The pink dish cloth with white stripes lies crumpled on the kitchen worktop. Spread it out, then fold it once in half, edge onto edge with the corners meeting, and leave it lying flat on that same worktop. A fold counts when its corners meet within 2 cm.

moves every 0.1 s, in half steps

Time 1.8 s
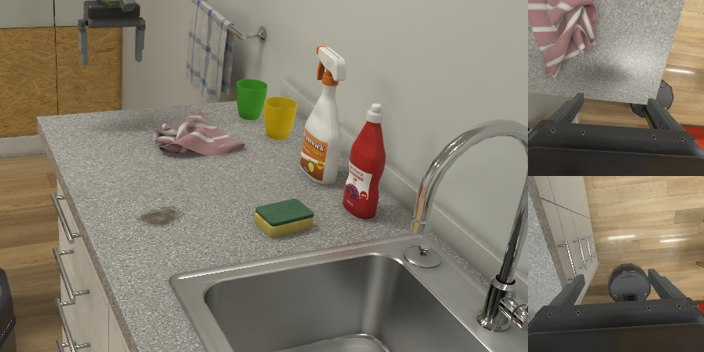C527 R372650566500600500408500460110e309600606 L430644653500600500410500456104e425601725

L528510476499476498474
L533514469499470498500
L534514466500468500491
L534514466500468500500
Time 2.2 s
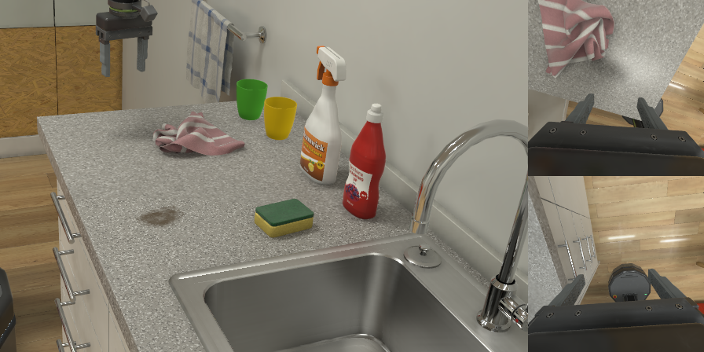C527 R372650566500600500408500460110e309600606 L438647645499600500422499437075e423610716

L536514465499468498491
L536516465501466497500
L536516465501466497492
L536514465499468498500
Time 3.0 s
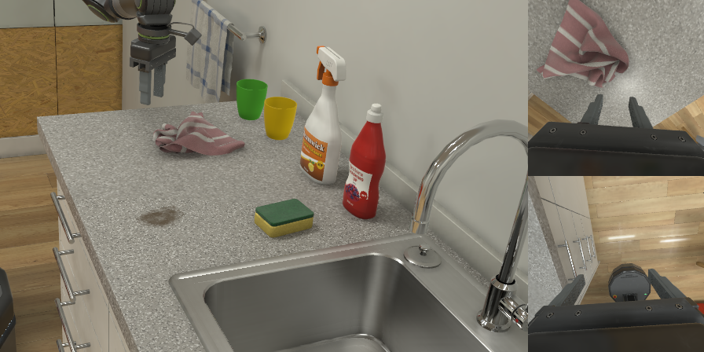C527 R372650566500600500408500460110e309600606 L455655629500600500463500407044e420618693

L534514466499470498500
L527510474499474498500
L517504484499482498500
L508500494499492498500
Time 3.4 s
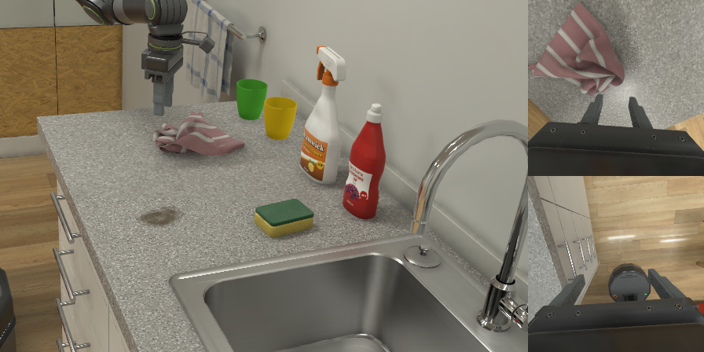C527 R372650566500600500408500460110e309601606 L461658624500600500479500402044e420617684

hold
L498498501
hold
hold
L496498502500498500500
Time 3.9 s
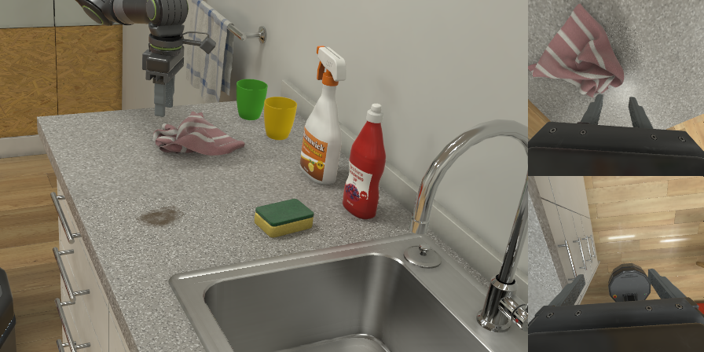C527 R372650566500600500408500460110e309601606 L461658624500600500479500402044e420617683

L496500502500500500494
L496512500500508500500
L497528499500518500488
L496546497500526500500
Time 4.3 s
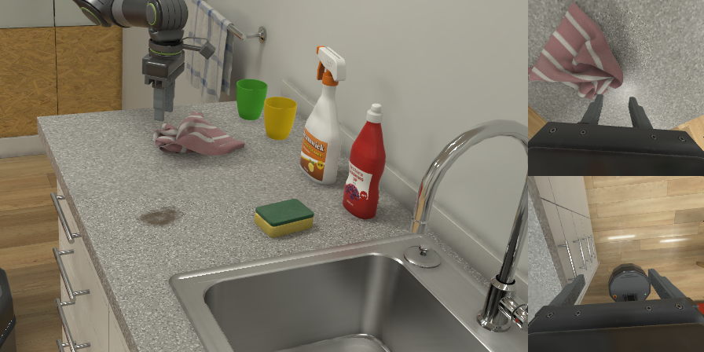C527 R372650566500600500408500460110e309600606 L461661623500600500473500404038e419618682

L496556497500532500490
L494562497499536498500
L495560498499534498500
L496554500502522499500
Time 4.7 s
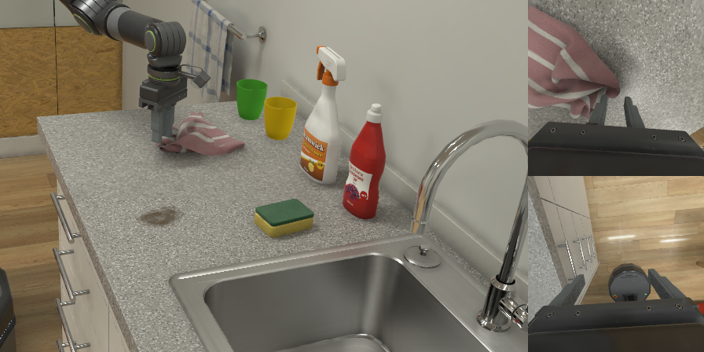C527 R372650566500600500408500460110e309600606 L461675622500600500450500413028e415623680

L497544499500512500500
R493498504 L497530499
L496514502
hold
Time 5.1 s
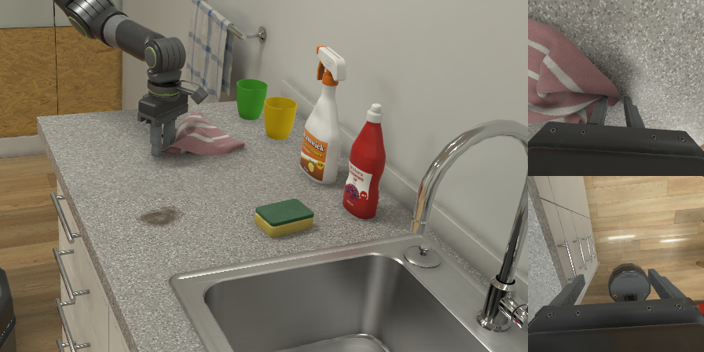C527 R371650566500600500408500460110e309601606 L461681622500600500445500416028e413624678

L496508502500500500491
L497508504
hold
hold
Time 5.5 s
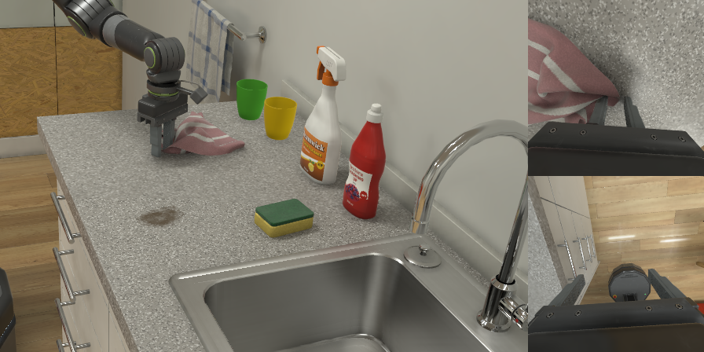C527 R371650567500600500408500460110e310600606 L461681622501600500445501417027e413624678

hold
hold
L494508501498500501490
L495508503
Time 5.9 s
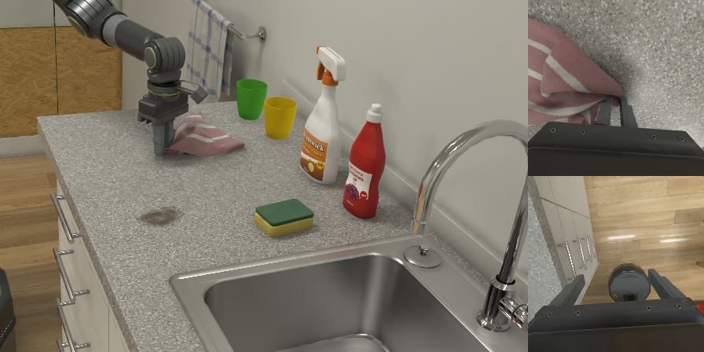C527 R371650567500600500408500460110e310600606 L462681622501600501445501417009e413624678

hold
L495508503
L495508503499498503495
hold
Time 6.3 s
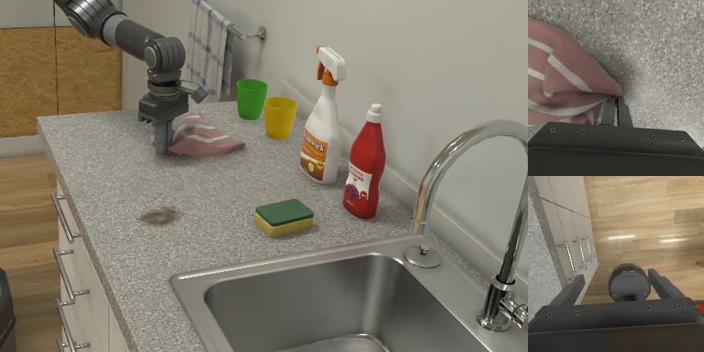C527 R371650566500600500408500460110e309600606 L462681622501600500445501416002e413624678

L495508503
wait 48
L496508505
L497508506
L498508508
L498508508
hold
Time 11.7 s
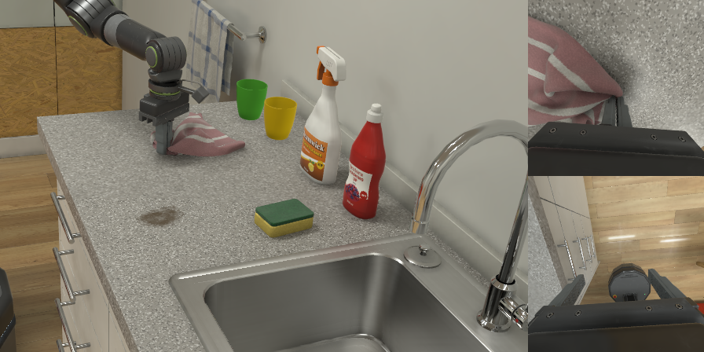C527 R371650566500600500408500460110e309600606 L462681623500600500445500416002e414624679

hold
L498494505
R496498502 L499474503499498498500
L502440495498498496500
L502412490498496496500
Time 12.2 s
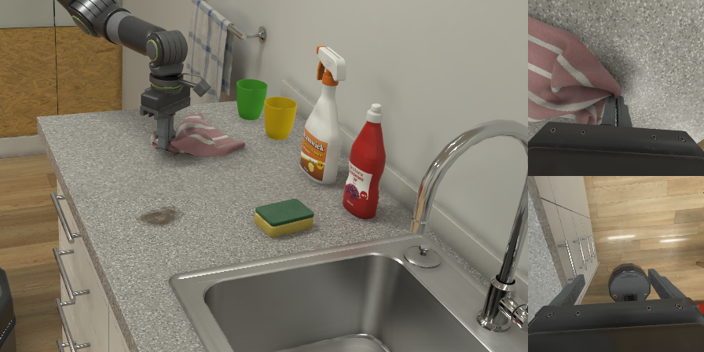C527 R372650566500600500408500460110e310600606 L463676623501600499446500416002e415623680

L501398486495496496500
L500396484495496496500
L499396480496496497500
R496498505 L498400476496496497500
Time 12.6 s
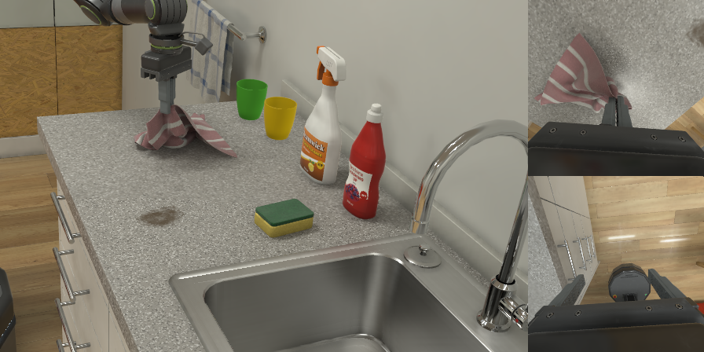C527 R371650566500600500408500460110e309601606 L463654619504600496448499414002e420615680

L497410472498496496500
L492426468498496496500
L485464456497496495500
L477506444
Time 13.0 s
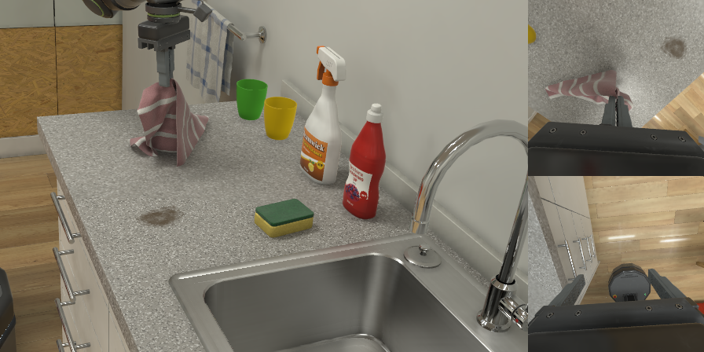C527 R372650566500600500408500460110e309601606 L463639611508600495451499413002e421610672

L470540436496498497500
L469558435495496496500
L472564440497496495500
L477562449497498495500
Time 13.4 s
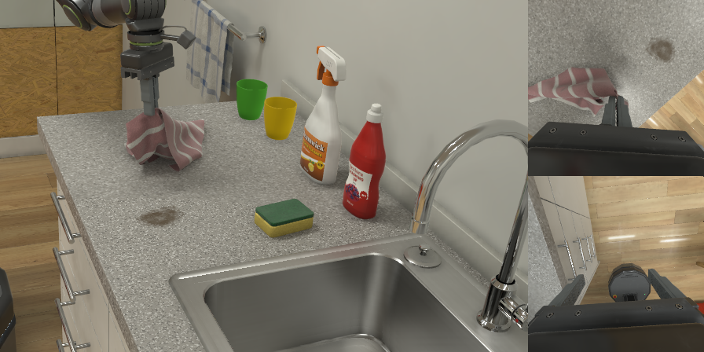C527 R372650566500600500408500460110e309601606 L457651596510599493453499412002e413614661

L480562459496498497500
L481562465496498497500
L482562467498498496500
L482562467498498496500
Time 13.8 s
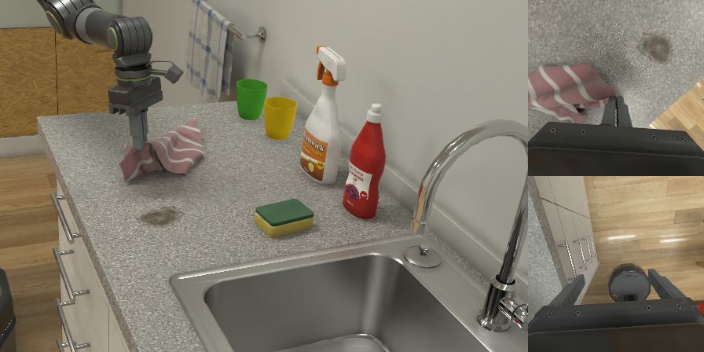C527 R372650566500600500408500460110e309601606 L454665587512599492454498411002e406617653

L483560468496498497500
L484554470496498497500
L487540480
L490522490498500496522
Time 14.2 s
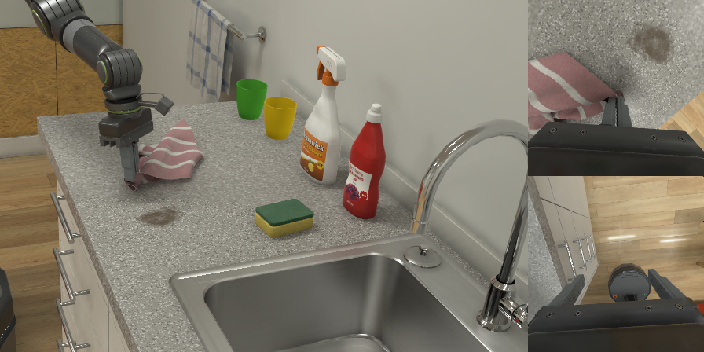C527 R372650566500600500408500460110e309601606 L451677580513599490456497410002e402616646

L494506497
L494496501500500500530
hold
L496490505
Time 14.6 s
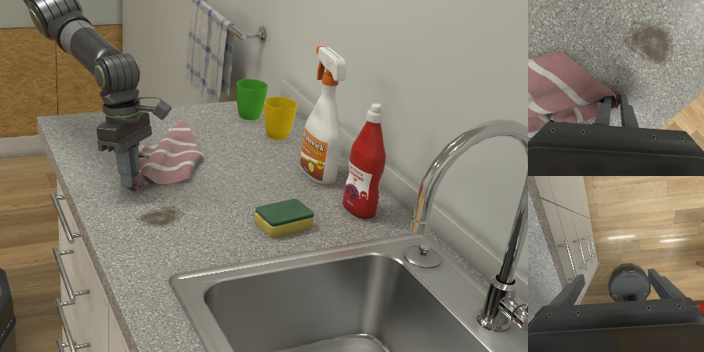C527 R372650566500600500408500460110e309601606 L451679579514599490455497411023e401615645

L496480505
L495470507
L495456516
L496446531501502502500
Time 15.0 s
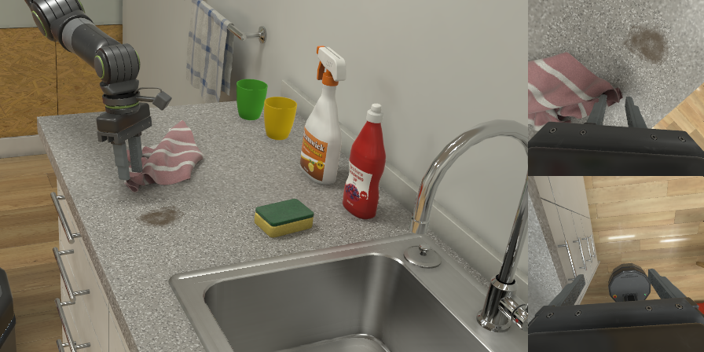C527 R372650566500600500408500460110e309601606 L451673581514599490455497411032e402617648

L502444551505506504500
L508450570506510506503
L509452581506512508500
L510454586507512510500
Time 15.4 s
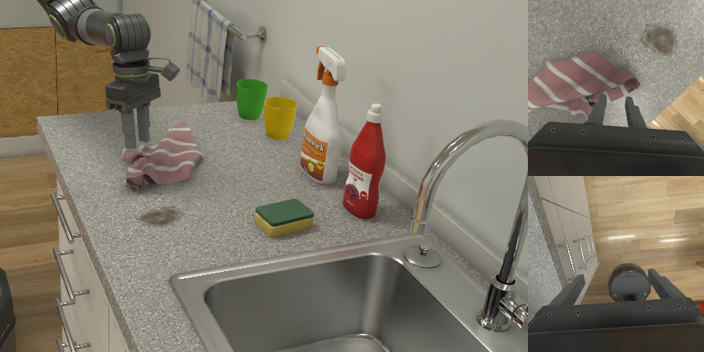C527 R372650566500600500408500460110e309601606 L452662594510599493450499414033e409620660

L511454587507512510500
L510456586506512508500
L510458583506512508500
L509460577508512507500
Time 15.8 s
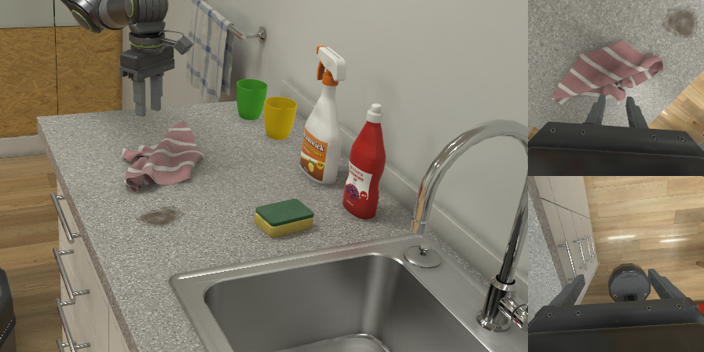C527 R372650566500600500408500460110e309601606 L455653613503600497442500419035e417618675

L506468558506508506500
L503478539505504504500
L501488520
hold
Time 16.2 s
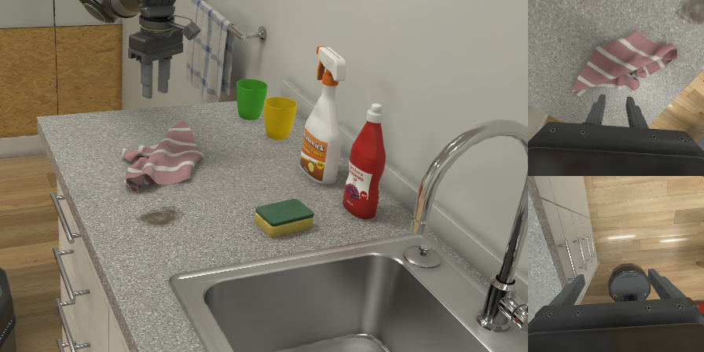C527 R372650566500600500408500460110e309601606 L457648621500600500438500421035e421615682

L496498502500500500500
hold
L498498501500502500503
L504502495496504497500
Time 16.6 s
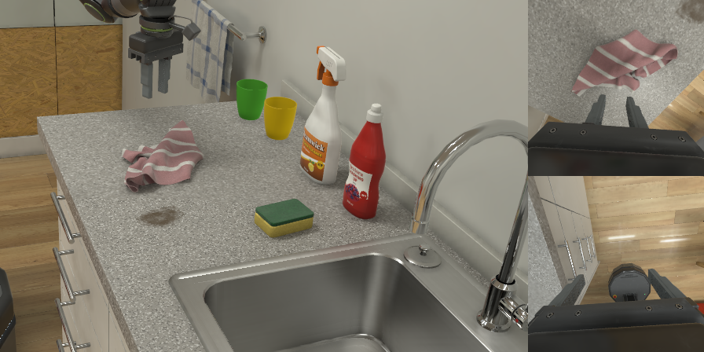C527 R372650566500600500408500460110e309601606 L457648621500600500438500422035e421615682

L510510485493508495500
L520520473488516491500
L529526462484522488504
L535528456483524484500
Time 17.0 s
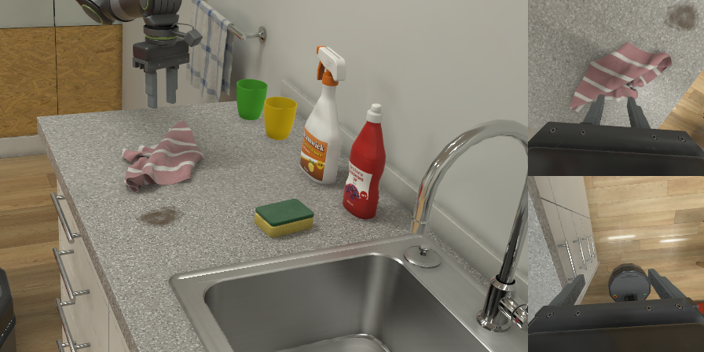C527 R372650566500600500408500460110e309601606 L462652616506600492430498429039e420616680

L538530452480526484500
L540530451480526484500
L538530452480526484500
L534530454480526484500
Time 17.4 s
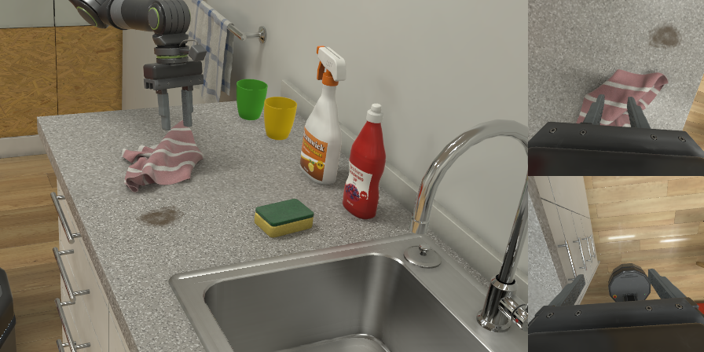C527 R372650566500600500408500460110e309601606 L471660605514596476417498444039e418617676

L532526458481524485500
L523518467485518490500
L514510479491510491500
L504502491
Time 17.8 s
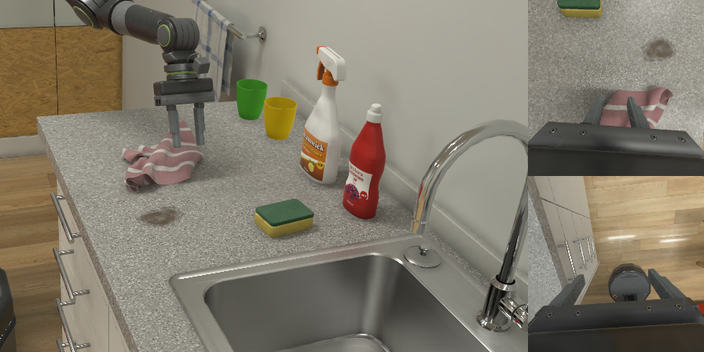C527 R372650566500600500408500460110e309601606 L477665597517592464410500457039e417616671

L498498501499502498500
hold
hold
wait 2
L494496501
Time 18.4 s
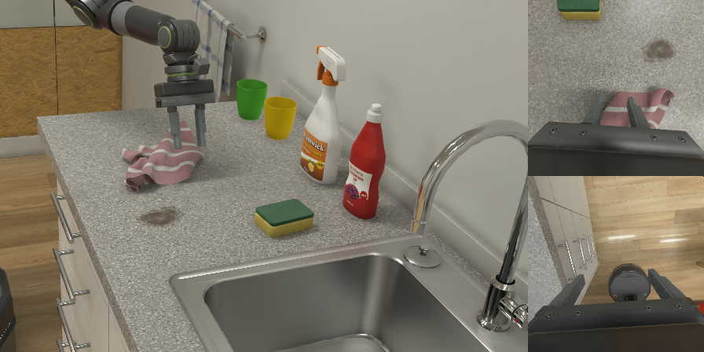C527 R372650566500600500408500460110e309601606 L478665597517592464410500457039e417616671

L492494502
hold
hold
hold
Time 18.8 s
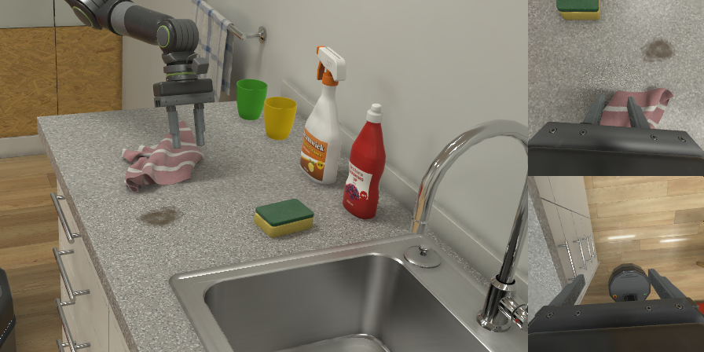C527 R372650566500600500408500460110e309601606 L477665597517592464410500457039e417616671

L496510500
L494526497497500499500
L493542495
L493552495
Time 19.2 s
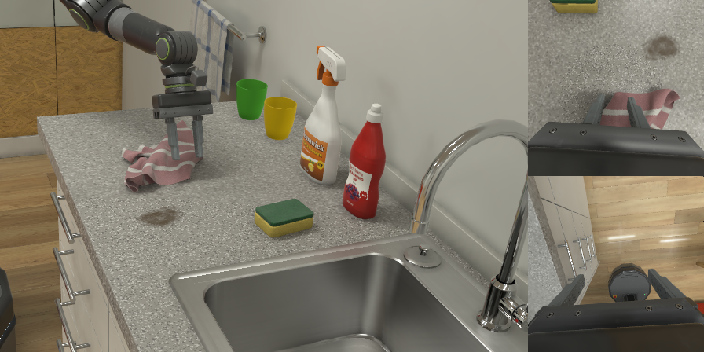C527 R372650566500600500408500460110e309601606 L477672596517591463410499457039e416617670

L494548497
L493540499
L495524503
L495512503500500500488
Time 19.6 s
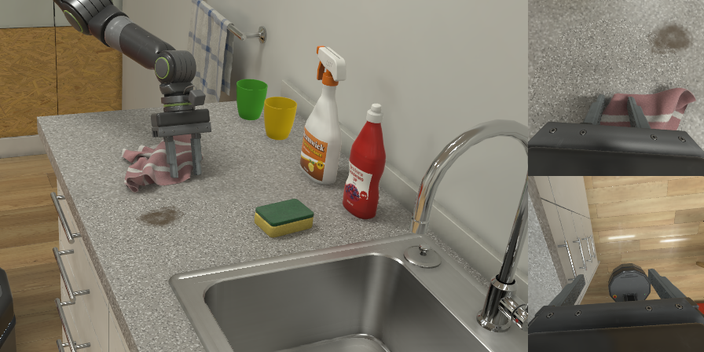C527 R372650566500600500408500460110e309601606 L476681595517591463410500457039e414618666

L494502501
L492498502500498500475
L489498501
L489498501500500500461
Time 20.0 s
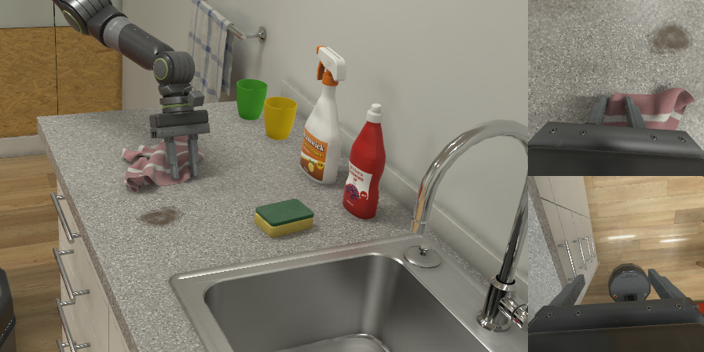C527 R372650566500600500408500460110e309601606 L476681595517591462410499457024e413618666

L492498502
L492498502
R495498503 L492500502
L492500502
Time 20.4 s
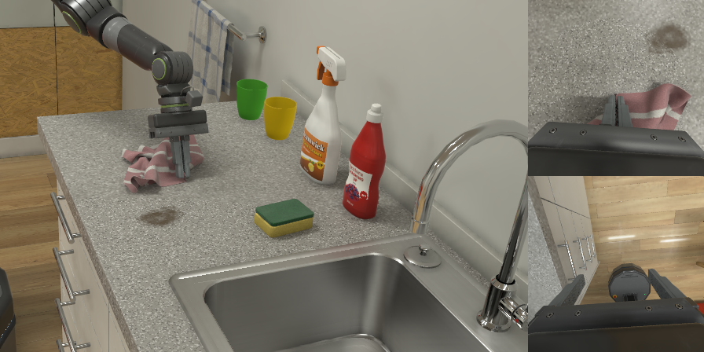C527 R372650566500600500408500460110e309601606 L475681594517591462410499457003e413618666

L491498500
L491496500502500499500
L496486505503500496500
L502470508502500495500
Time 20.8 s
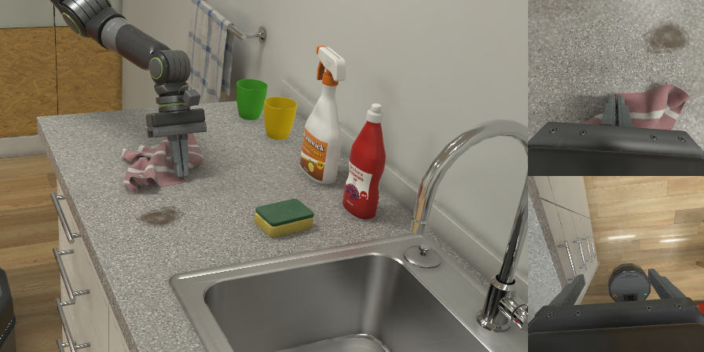C527 R372650566500600500408500460110e309601606 L475679594519591464410501457003e413619667

L511446512503500489500
L516428517506500486500
L519418519507500483500
L523414522507500483500
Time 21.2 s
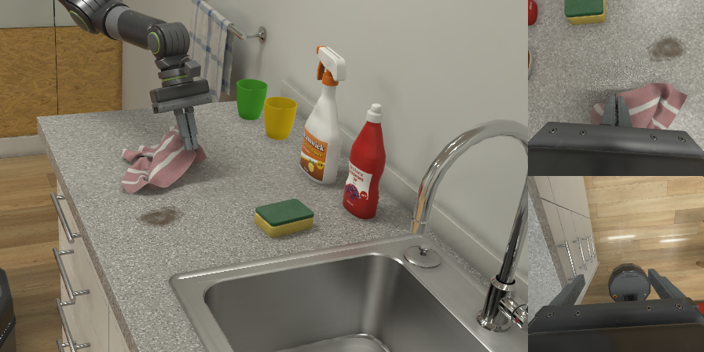C527 R372650566500600500408500460110e309601606 L479664598529590467410513457003e415619672

L523418522508500485500
L525426521506500486500
L518444517503500489500
L509464513503500494500
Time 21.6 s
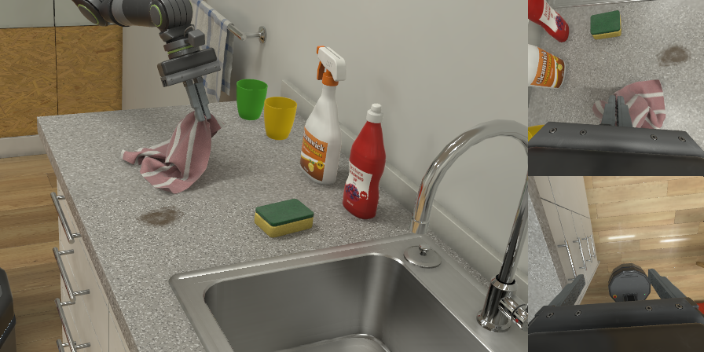C527 R372650566500600500408500460110e309601606 L484650602537588471412523458003e419615675

L504480507
hold
L496496500
hold
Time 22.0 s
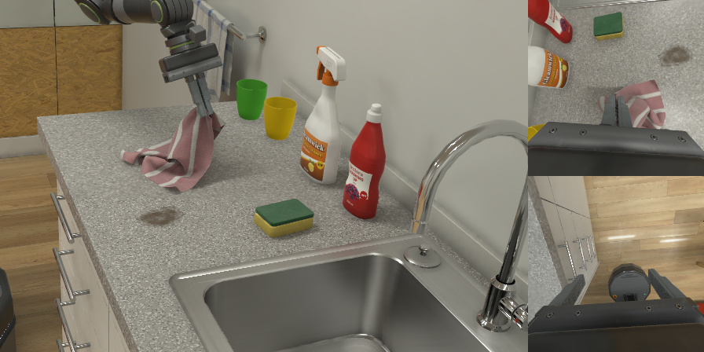C527 R372650566500600500408500460110e309601606 L485649602537588472412524458003e420614675

hold
hold
hold
L503504505501500497500
L511514508502500495500
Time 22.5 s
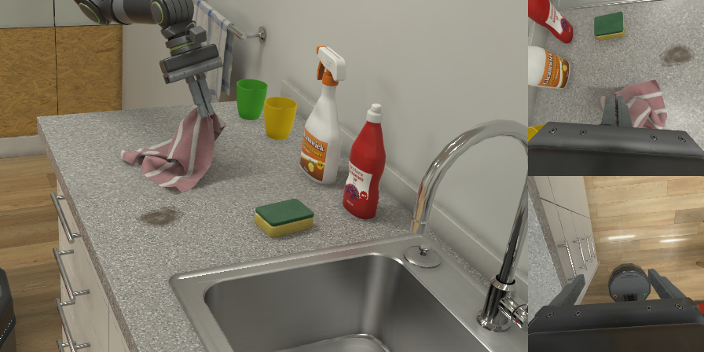C527 R372650566500600500408500460110e309601606 L486650602538588472412525458003e420614675

L517528511502498492500
L520538512504498491500
L511546508502500492500
L496548502502500495500
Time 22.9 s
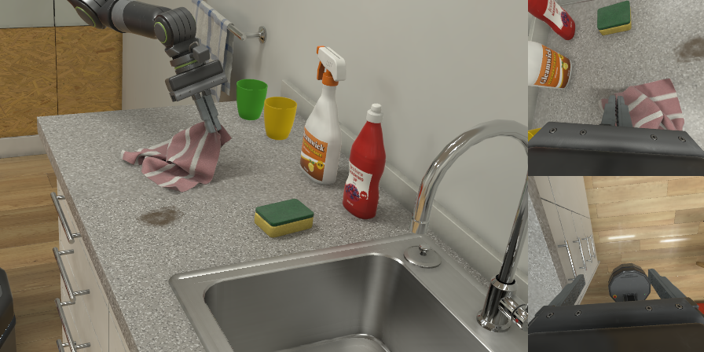C527 R372650566500600500408500460110e309601606 L489660604543586474414530459003e418616674

L479552495
L468548490
L460546485
L457540484
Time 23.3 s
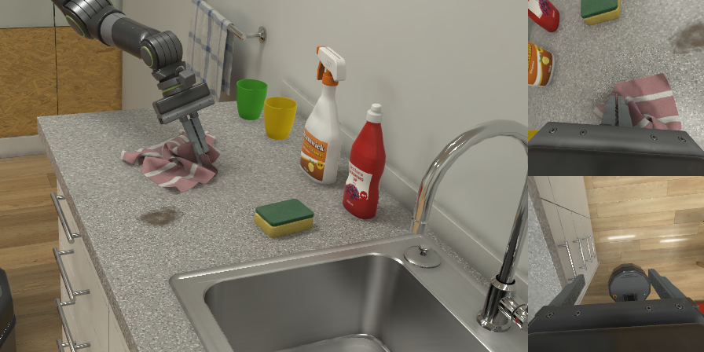C527 R372650566500600500408500460110e309601606 L483671601544586474414531458003e413622673

L457536487
L459526488
L468514492
L478506496500500500521
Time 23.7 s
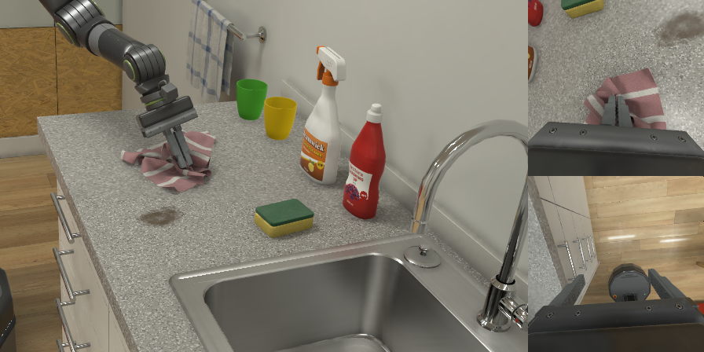C527 R372650566500600500408500460110e309601606 L476676598544586474415531458003e408627672

hold
L494494501500500500530
L496492502
L496490502
